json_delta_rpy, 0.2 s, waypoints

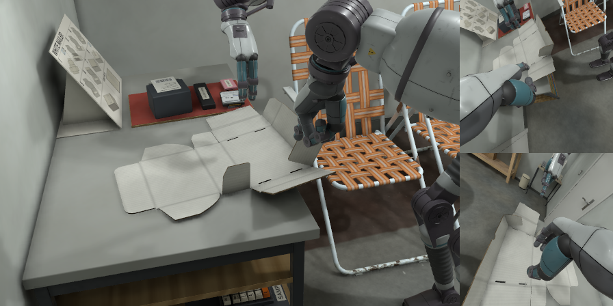R 669 -137 974, 0 0 -100, 18 98 0, 54, tips 21 21 154, 30 96 155, 6 95 154. L 632 304 1008, -9 34 -94, -24 91 35, 0, tips 36 -102 107, 38 -177 119, 8 -50 80. Base. Camera 956 1006 1470, -17 -85 -50, -97 23 -6

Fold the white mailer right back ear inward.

{"right": {"position": {"x": -0.1, "y": 0.0, "z": 0.0}, "grip": 0.26, "thumb": {"thumb_x": 0.0, "thumb_y": 28.0, "thumb_z": -4.0}, "index": {"index_x": 0.0, "index_y": 17.7, "index_z": 0.0}, "middle": {"middle_x": 0.0, "middle_y": -18.0, "middle_z": -6.0}}, "left": {"position": {"x": 0.0, "y": 0.0, "z": 0.1}, "thumb": {"thumb_x": 0.8, "thumb_y": 0.9, "thumb_z": 0.3}, "index": {"index_x": 0.0, "index_y": -0.4, "index_z": -0.4}, "middle": {"middle_x": 0.0, "middle_y": -0.5, "middle_z": 0.1}}, "base": {"forward": 0.1, "left": 0.1, "turn_left": 0.0}}
